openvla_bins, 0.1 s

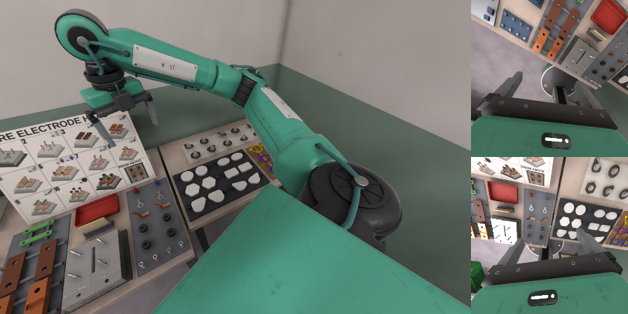R -268 -71 458, 0 70 71, 65 -54 53, 110. L -484 199 211, 0 70 71, 65 -54 53, 110. Base. Head -49 45. Camera 582, 0 -70 -71

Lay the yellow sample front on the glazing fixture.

132 127 131 128 133 133 255 128 128 128 128 128 128 255 128 128 128 128 128
